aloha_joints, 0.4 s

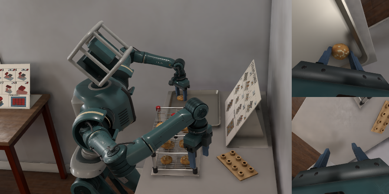R joints 112 57 -89 90 -78 109 -113, 463 -332 262, 0 0 -100, 53 85 0, 70. L joints 85 98 -99 101 -92 76 -132, 318 541 16, 0 0 -100, -70 71 0, 53. Torso joints 364. Base. Camera 539 -1399 1127, -19 85 -49, 98 16 -11
[1.485, 1.708, -1.735, 1.765, -1.609, 1.324, -2.300, 0.48, 1.948, 0.998, -1.550, 1.572, -1.353, 1.904, -1.973, 0.64, 0.364, 0.000, 0.000, 0.000]

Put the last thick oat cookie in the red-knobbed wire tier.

[1.492, 1.715, -1.714, 1.772, -1.606, 1.352, -2.301, 0.47, 1.948, 0.998, -1.550, 1.573, -1.353, 1.904, -1.973, 0.64, 0.364, 0.000, 0.000, 0.000]
